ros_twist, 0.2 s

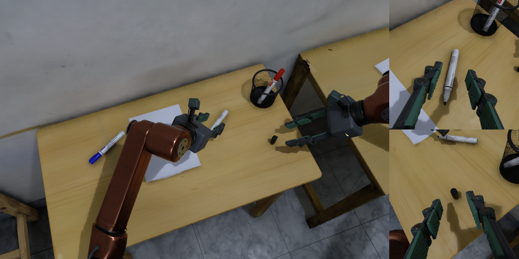R 630 -141 80, 28 60 -75, 91 -42 0, 46. L 748 68 65, 39 -57 -72, -83 -56 0, 46. Camera 352 255 935, 41 -14 -90, -33 -94 -1

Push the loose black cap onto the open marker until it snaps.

right_twist: {linear: {x: 0.001, y: 0.004, z: -0.007}, angular: {x: 0.00, y: 0.00, z: 0.00}}
right_gripper: {position: 0.036}
left_twist: {linear: {x: 0.003, y: -0.006, z: -0.007}, angular: {x: 0.00, y: 0.00, z: 0.00}}
left_gripper: {position: 0.036}
